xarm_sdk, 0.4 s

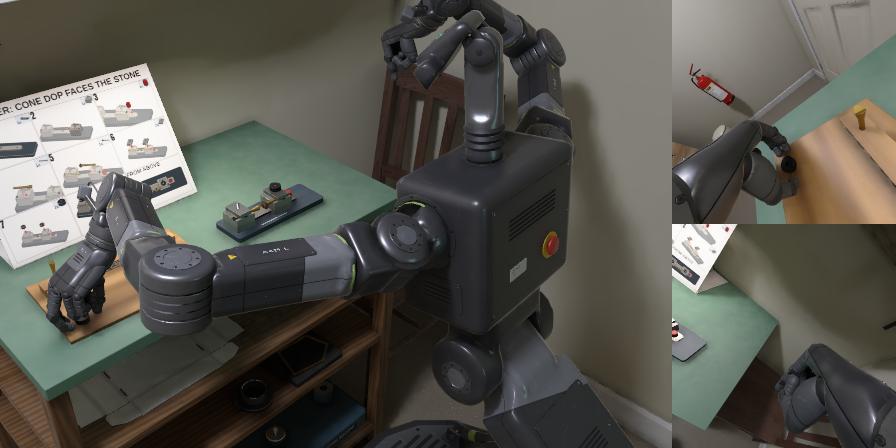R 431 -233 254, 0 -1 -100, 100 0 0, 0, tips 22 44 80, 18 48 125, 6 44 75, -10 40 66, -22 38 59. L 462 543 26, 0 0 -100, 0 -100 0, 38, tips 15 -20 124, 24 -73 125, 6 -73 125, -10 -40 66, -22 -39 60. Camera -457 897 810, 57 -61 -55, -72 -69 2
right.set_servo_cartesian([431.1, -233.2, 254.2, 180.0, 0.4, 90.0])
right.set_gripper_position(0)
right.move_thumb(21.6, 44.0, 80.3)
right.move_index(17.7, 47.8, 124.6)
right.move_middle(6.2, 43.8, 74.6)
right.move_ring(-10.2, 39.9, 66.0)
right.move_little(-22.4, 38.3, 59.3)
left.set_servo_cartesian([461.5, 543.3, 25.5, -179.8, -0.1, 0.1])
left.set_gripper_position(337)
left.move_thumb(15.1, -20.1, 124.1)
left.move_index(23.7, -73.0, 125.0)
left.move_middle(6.4, -73.3, 125.2)
left.move_ring(-9.9, -40.4, 66.3)
left.move_little(-21.5, -39.2, 59.9)

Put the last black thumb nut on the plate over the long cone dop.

right.set_servo_cartesian([431.5, -233.3, 254.0, 180.0, 0.3, 90.0])
right.move_thumb(21.4, 44.1, 80.7)
right.move_index(17.2, 48.4, 124.4)
right.move_middle(6.4, 43.3, 75.0)
right.move_ring(-10.2, 39.9, 66.7)
right.move_little(-22.4, 38.4, 59.2)
left.set_servo_cartesian([460.3, 543.6, 24.2, -179.9, 0.0, 0.1])
left.set_gripper_position(309)
left.move_thumb(15.1, -22.1, 124.1)
left.move_index(23.7, -71.0, 125.0)
left.move_middle(6.4, -70.3, 125.2)
left.move_ring(-10.0, -40.6, 65.6)
left.move_little(-21.1, -39.2, 59.3)
